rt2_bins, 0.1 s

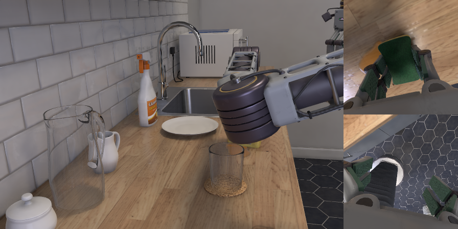R 470 -105 240, 0 0 -100, 0 -100 0, 112. L 549 250 31, 0 0 -100, 63 -78 0, 52. Camera -194 934 399, 83 -48 -29, -51 -86 -4

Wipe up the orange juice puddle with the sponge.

0 128 128 128 128 128 128 0 122 135 127 128 128 128 142
